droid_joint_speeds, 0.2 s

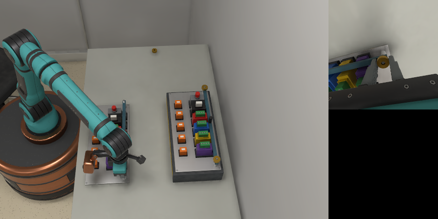R joints 54 15 89 0 76 135, 496 -600 66, 0 0 -100, -15 -99 0, 27. Camera 549 -1245 1338, 10 58 -81, 98 -17 0

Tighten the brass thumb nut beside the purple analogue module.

[0.01, 0.00, 0.00, 0.03, 0.02, 1.57, 1.00]
